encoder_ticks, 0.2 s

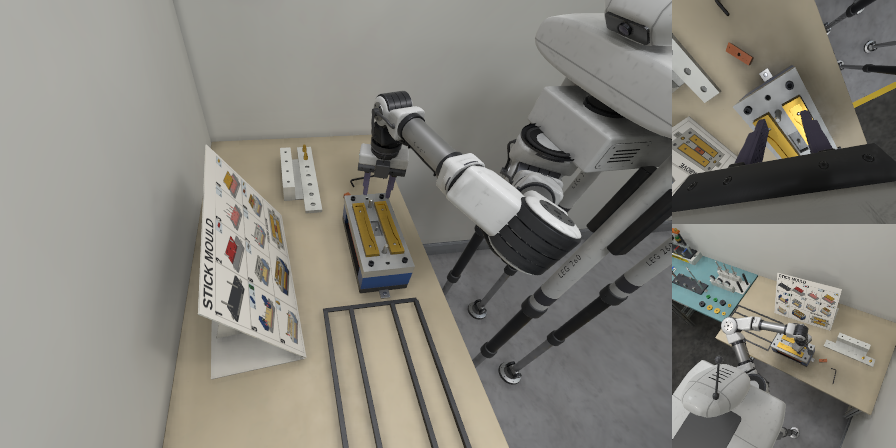R joints -54 109 74 129 66 90 31, 573 -92 1009, 0 1 -100, -95 33 0, 46. Torso joints 614. Base. Camera 813 497 1564, -16 -65 -74, -98 17 5
1434,3291,2893,3520,2794,3069,2400,46,614,0,0,2048

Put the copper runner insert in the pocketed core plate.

1563,3287,2924,3457,2816,3072,2494,73,614,0,0,2048
